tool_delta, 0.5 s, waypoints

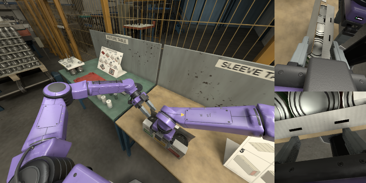R 123 529 219, 1 100 2, 76 0 -65, 94. L 82 462 344, 65 50 -57, -64 -5 -77, 50. Base. Camera 1481, 0 66 75, 100 0 0

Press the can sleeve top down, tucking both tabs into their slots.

R500500500500500500500 L479526513498490499499 B500500500
